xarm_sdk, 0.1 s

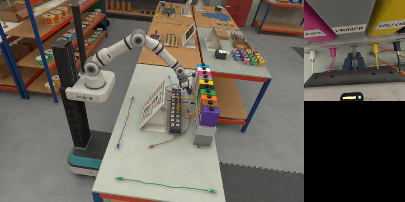R 800 66 137, 50 0 -86, -1 -100 0, 13. Base. Camera 599 -1275 1066, -5 78 -62, 99 12 7
arm.set_servo_cartesian([799.8, 65.6, 137.2, 180.0, -30.2, -0.3])
arm.set_gripper_position(103)
base.move(0.0, 0.0, 0.0)

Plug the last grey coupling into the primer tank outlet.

arm.set_servo_cartesian([803.0, 66.0, 136.9, 179.9, -30.2, -0.2])
arm.set_gripper_position(0)
base.move(0.1, 0.0, 0.0)
